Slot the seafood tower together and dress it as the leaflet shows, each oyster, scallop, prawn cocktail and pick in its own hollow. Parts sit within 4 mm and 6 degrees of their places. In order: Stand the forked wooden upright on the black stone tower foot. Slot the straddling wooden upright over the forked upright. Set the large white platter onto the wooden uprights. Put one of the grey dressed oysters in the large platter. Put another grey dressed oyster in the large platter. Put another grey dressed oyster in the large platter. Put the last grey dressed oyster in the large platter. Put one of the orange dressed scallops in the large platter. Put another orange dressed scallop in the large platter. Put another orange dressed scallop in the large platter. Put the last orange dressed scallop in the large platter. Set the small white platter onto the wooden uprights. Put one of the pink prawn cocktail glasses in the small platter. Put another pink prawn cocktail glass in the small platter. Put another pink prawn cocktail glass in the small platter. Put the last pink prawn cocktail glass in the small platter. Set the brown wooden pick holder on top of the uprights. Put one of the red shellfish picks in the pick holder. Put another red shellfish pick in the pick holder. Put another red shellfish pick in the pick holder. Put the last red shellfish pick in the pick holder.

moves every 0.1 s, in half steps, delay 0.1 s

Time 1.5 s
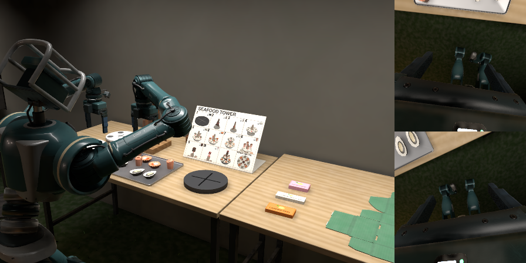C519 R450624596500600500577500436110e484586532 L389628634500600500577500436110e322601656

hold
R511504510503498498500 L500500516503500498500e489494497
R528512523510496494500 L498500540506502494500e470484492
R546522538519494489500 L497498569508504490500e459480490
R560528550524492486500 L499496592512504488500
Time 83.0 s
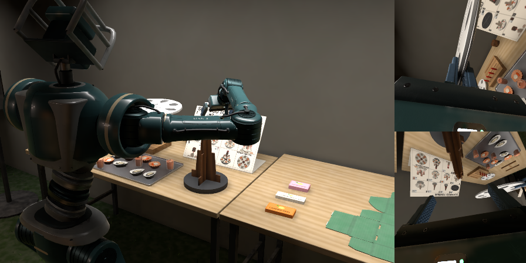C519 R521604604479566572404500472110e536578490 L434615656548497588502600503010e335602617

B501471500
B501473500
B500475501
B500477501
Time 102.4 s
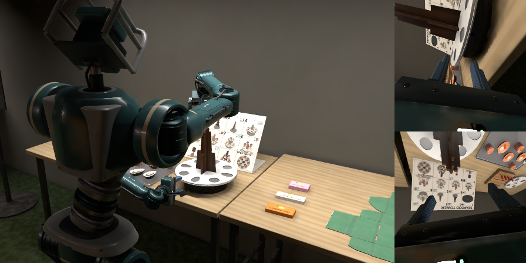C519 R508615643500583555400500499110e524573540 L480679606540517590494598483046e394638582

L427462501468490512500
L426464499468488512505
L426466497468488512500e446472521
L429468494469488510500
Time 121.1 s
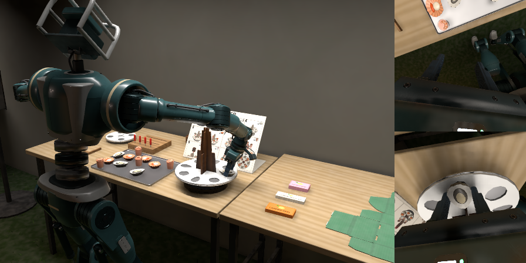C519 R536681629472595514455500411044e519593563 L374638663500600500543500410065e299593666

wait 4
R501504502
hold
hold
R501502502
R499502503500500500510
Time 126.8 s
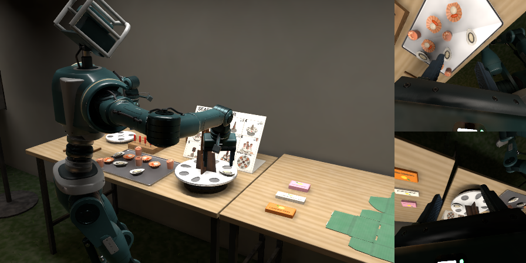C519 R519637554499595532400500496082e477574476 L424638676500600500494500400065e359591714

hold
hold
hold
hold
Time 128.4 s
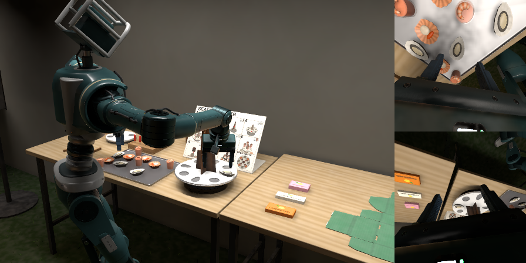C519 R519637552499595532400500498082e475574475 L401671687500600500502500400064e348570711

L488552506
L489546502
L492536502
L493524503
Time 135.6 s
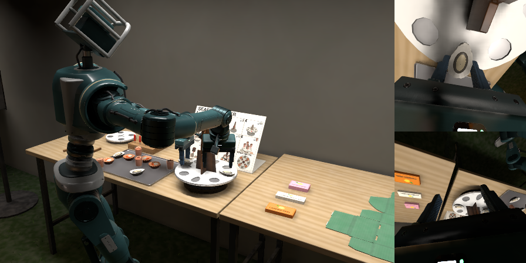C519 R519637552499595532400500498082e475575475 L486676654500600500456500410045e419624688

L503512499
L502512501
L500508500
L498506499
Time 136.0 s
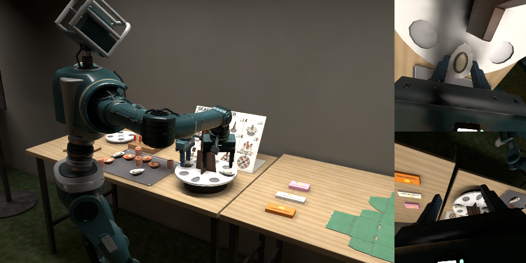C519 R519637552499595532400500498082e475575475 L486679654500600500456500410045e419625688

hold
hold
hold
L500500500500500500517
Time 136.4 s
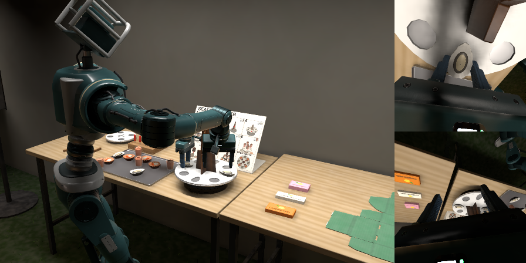C519 R519637552499595532400500498082e475575475 L486680654500600500456500410045e419625687

hold
hold
hold
hold
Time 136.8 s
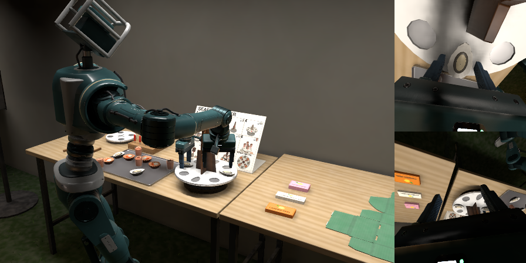C519 R519637552499595532400500498082e475575475 L486680654500600500456500410062e419625687

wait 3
L499484502
L497468501
L492456502500496500500
L481454504500492500504
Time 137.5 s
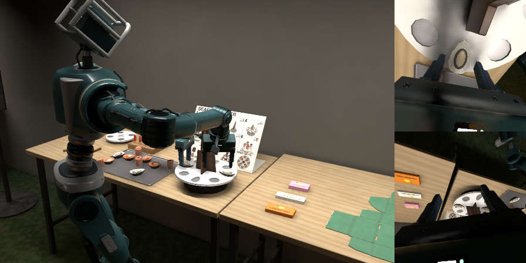C519 R519637552499595532400500498082e475575475 L486675654500600500456500410062e419624688

L458466508500482500500
L439484511500472500500
L432494514500466500500e443506529
L430498513500466500500
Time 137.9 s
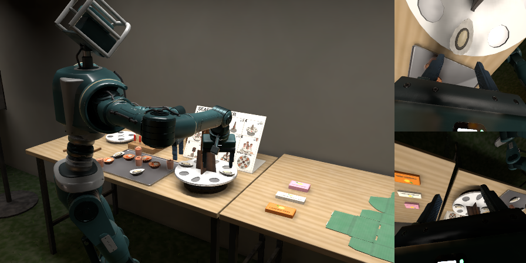C519 R519637552499595532400500498082e475575475 L476669656500600500471500404066e413624693

L430502513500466500500
L429506511499466502503
L429510511499466502500
L429512511500466500497
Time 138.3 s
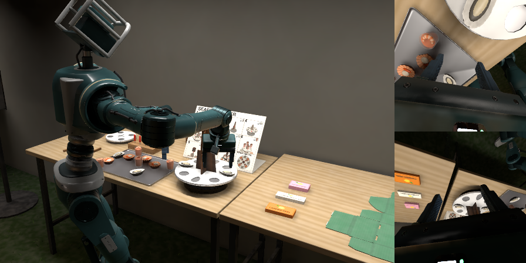C519 R519637552499595532400500498082e475575475 L460670659501600500497500400069e399625698

L431510508500468500500
L433510505502468501497
L437510503500466500500
L437510503499466502500
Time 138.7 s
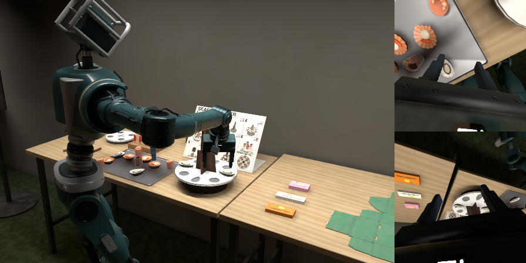C519 R519637552499595532400500498082e475575475 L446672660501600501522500402063e385625701

L435508506499466502500
L434512508500468500500
L441524508500474500500
L451536507500480500500
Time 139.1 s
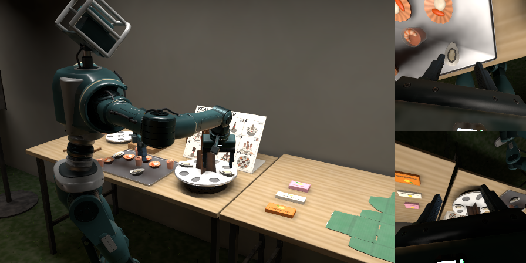C519 R519637552499595532400500498082e475575475 L432674662501600500545500411063e371622704

L467542506500488500500
L478544504
L488538504
L493526503
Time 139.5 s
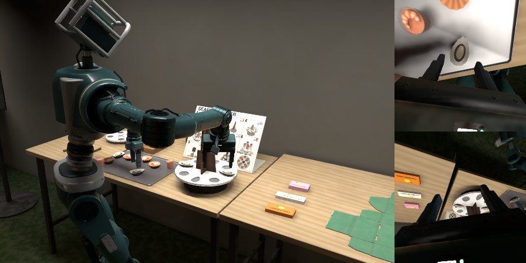C519 R519637552499595532400500498082e475575475 L425684663501600500552500415063e362619704

L497514501
hold
hold
hold
L501506498
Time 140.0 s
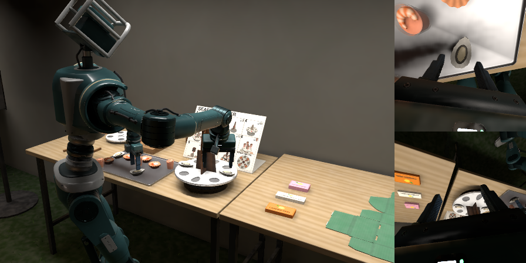C519 R519637552499595532400500498082e475574475 L424686663501600500552500414063e362619703

L501514498
L501522498
L503526499
L503528499501500503500
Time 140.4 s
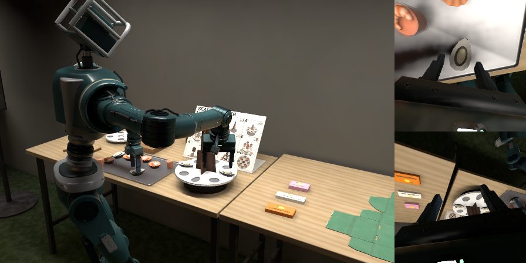C519 R519637552499595532400500498082e475574475 L425690663501600500552500414063e362621702

L500526500
L501518498500500500500
L501512498
hold
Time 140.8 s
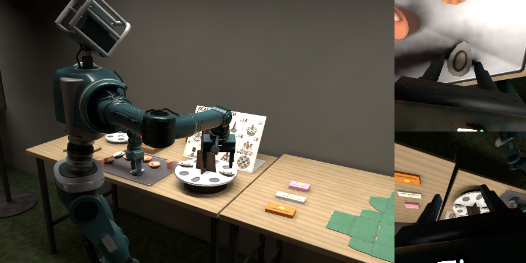C519 R519637552499595532400500498082e475574475 L425694663500600500552500414063e362623701

hold
L500500500
hold
L500500500500500500497
hold
L500500500500500500497
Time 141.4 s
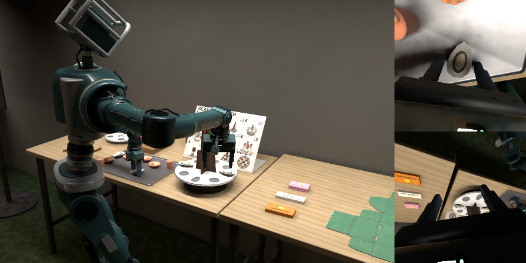C519 R519637552499595532400500498082e475574475 L425695663500600500552500414060e362623700

L500500500500500500497
L500500500500500500497
L500500500500500500497
L500500500500500500497
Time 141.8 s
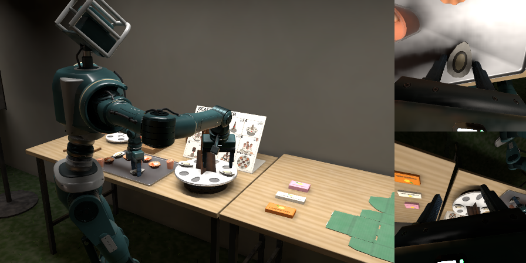C519 R519637552499595532400500498082e475574475 L425695663500600500552500414054e362623700

L500500500500500500497
L500500500500500500497
L500500500500500500497
L500500500500500500497
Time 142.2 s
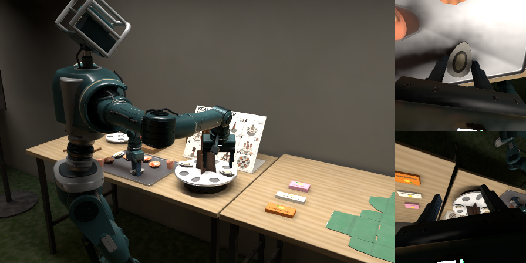C519 R519637552499595532400500498082e475574475 L425695663500600500552500414048e362623700

L500500500500500500497
L500500500500500500497
L500500500500500500497
hold
hold
L500500500500500500497
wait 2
L501484498
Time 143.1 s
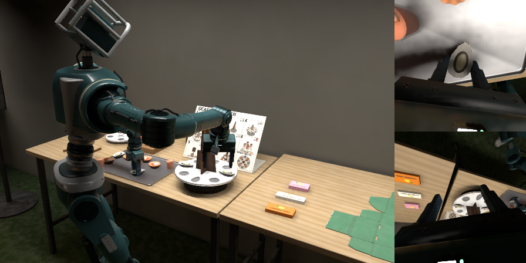C519 R519637552499595532400500498082e475574475 L425695663500600500552500414045e362623700

L505466496
L513448492
L521440483500496500500e525500505
L542446468500488500500
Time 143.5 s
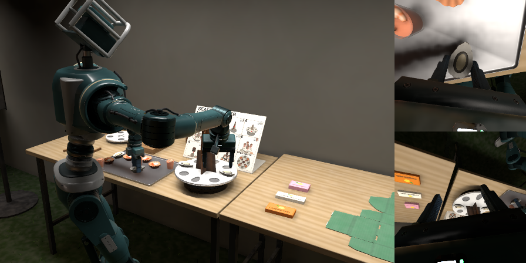C519 R519637552499595532400500498082e475574475 L426688662500600500552500414045e364623701

L559456453500482500500
L570462449500480500500
L571464450500480500500
L574466449500480500500
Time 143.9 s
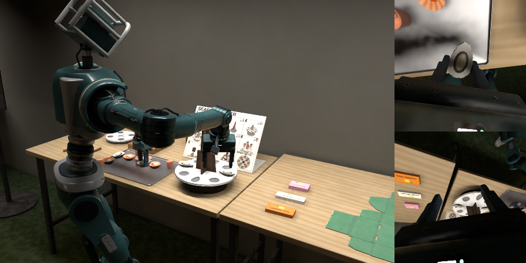C519 R519637552499595532400500498082e476574475 L438678653500600500561500421045e377631696

L575472448500480500500e603516467
L581480447500480500500e613490484
L584484446500480500500e614474487
L584486446500480500500e605468478
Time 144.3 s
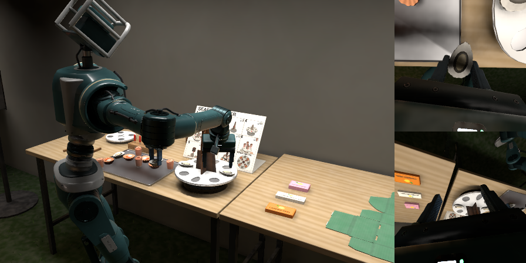C519 R519637552500595532400500498082e475575475 L454672641499600501573501431045e399635689

L582488445498482499500e598468471
L581492447498482499500e585474462
L581494449498482499500
L583494451498482499500
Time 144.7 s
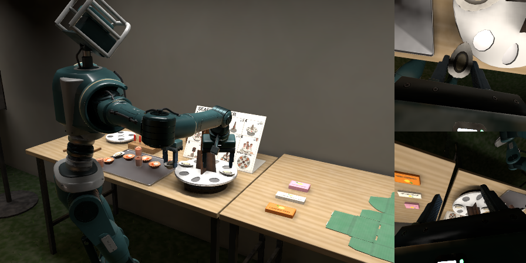C519 R519637552499595532400500498082e476574475 L472670629499600500582501443045e421628682

L585496452500482500500
L579502457501484498500
L568510465499486497500
L548520480
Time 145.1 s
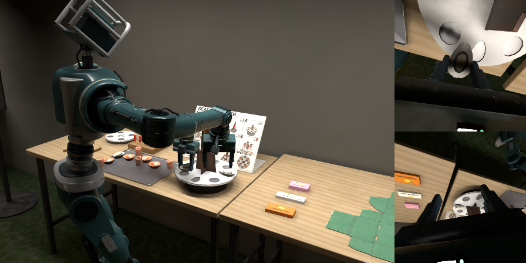C519 R519637552499595532400500498082e476574475 L490669619499600501589502454045e434625667

L530528492
L516528499e506498492
L508520498
L504510498
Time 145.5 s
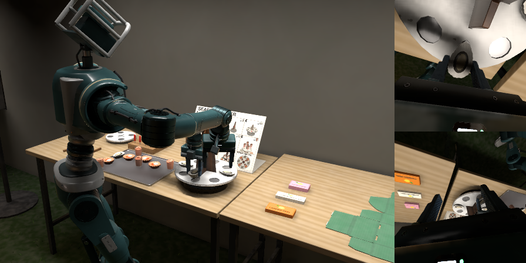C519 R519637552499595532400500498082e476574475 L498674616499600500590501457045e438624661

hold
L500500500
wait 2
L502502501
L502506504
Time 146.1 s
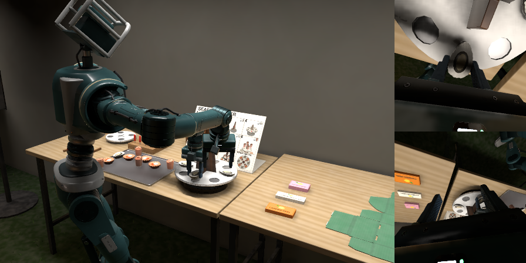C519 R519637552499595532400500498082e475574475 L498676616500600500590500457045e438624661

L502510504
L502514504500498500500
L503514502
L502510501
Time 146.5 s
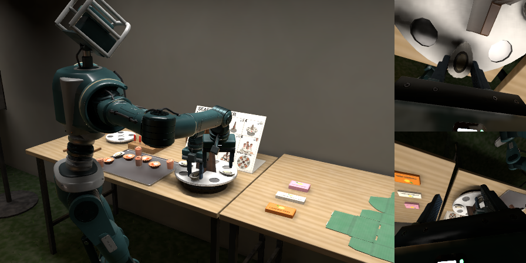C519 R519637552499595532400500498082e475574475 L499678617499600500590500457045e438624661

L502506501
L502506501
hold
hold
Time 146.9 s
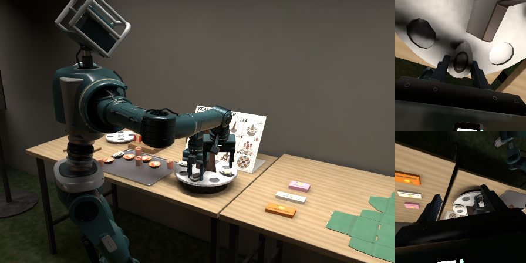C519 R519637552499595532400500498082e475574475 L499680617500600500591500458045e438625660

hold
L502500501500500500517
hold
hold
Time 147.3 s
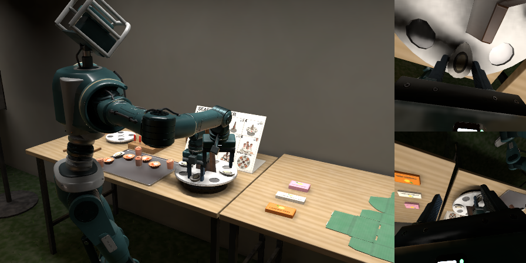C519 R519637552499595532400500498082e475574475 L499680617499600500591500458055e438625660

hold
hold
hold
L498484499
L496468499
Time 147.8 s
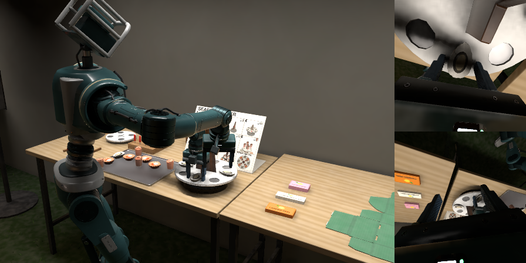C519 R519637552499595532400500498082e475574475 L499679617499600500591500458062e438625660

L491456503500504500500
L482452509502510501497
L466466520502520501507
L453484528500530500500
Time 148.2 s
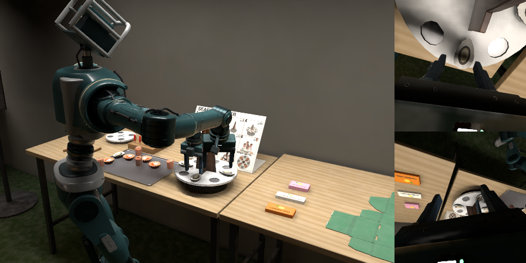C519 R519637552499595532400500498082e475574475 L496670618500600500588500453059e438623663

L446492533500536500500
L443494533499536502497e467500558
L443494536499536502500
L445494540502536501497
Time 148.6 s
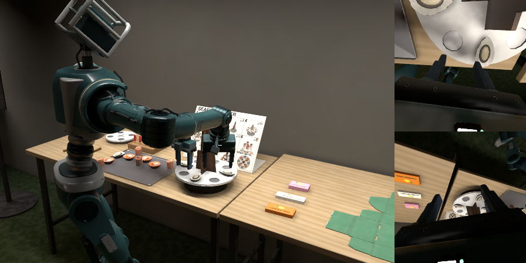C519 R519637552499595532400500498082e475575475 L485668625500600500573500432056e431624675

L445494540502536501500
L451494539499536502500
L457496538499536502500
L459498537500534500500
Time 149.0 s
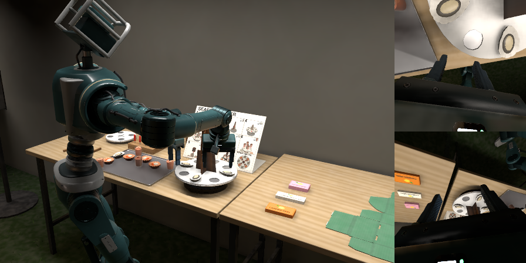C519 R519637552499595532400500498082e475575475 L473666634500600500551500414054e423623686

L462500537502534501500
L462500537501536503503
L462500537499536502500
L463500540500534500496
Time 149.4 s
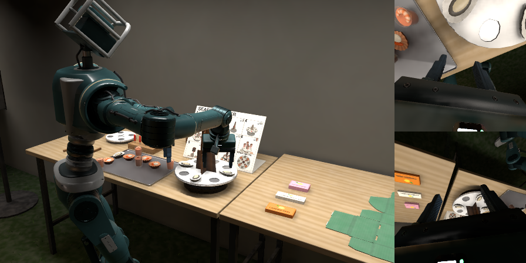C519 R519637552499595532400500498082e475575475 L465666642500600500526500404057e415620695

L463502540500534500500
L462504537500536500500
L460502536500536500500
L462500534500534500500
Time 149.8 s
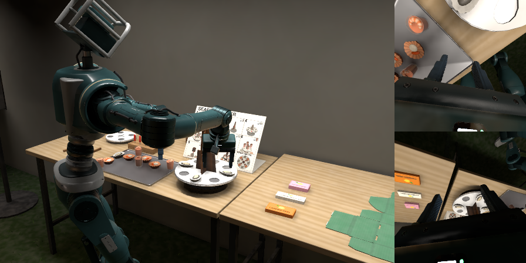C519 R519637552499595532400500498082e475575475 L457667651500600500500500400053e405616703

L462500534502534501500e459470527
L466502532501534503500
L466502535499534502500
L463504535500536500500
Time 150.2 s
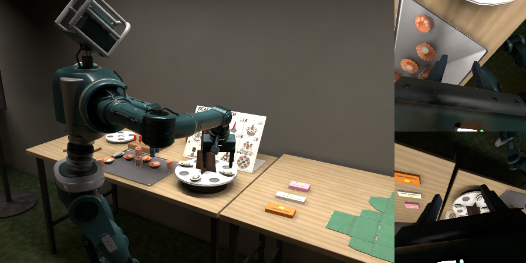C519 R519637552499595532400500498082e475574475 L449667658500600500474500403053e396610709

L460504536500536500500
L460502536500534500500
L461500539500534500500
L462500537500534500500
